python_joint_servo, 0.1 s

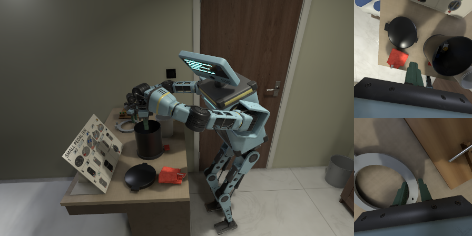R joints 104 43 -93 48 -89 82 -134, 615 -460 906, 0 0 -100, -65 -76 0, 28. L joints 130 18 -87 64 103 -105 35, 572 124 1181, 1 0 -100, -23 -97 0, 0. Torso joints 453. Base. Camera 646 1088 1773, -22 -84 -50, -96 27 -5
right.servo_j([1.821, 0.751, -1.617, 0.838, -1.547, 1.424, -2.341])
right.gripper.move(0.028)
left.servo_j([2.275, 0.311, -1.527, 1.123, 1.798, -1.839, 0.614])
left.gripper.move(0.000)
torso.move(0.453)
base.move(0.000, 0.000, 0.000)

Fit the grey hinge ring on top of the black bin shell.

right.gripper.move(0.000)
left.gripper.move(0.001)
